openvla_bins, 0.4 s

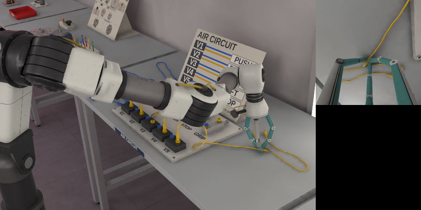R 373 157 1532, 20 88 44, 29 -48 83, 4, tips 0 -11 198, 6 6 197, -2 6 197. Base. Camera 902, -7 -88 -48

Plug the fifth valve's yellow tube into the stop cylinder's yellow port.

125 95 110 138 126 137 21 128 121 131 136 132 134 120 133 134 128 128 128
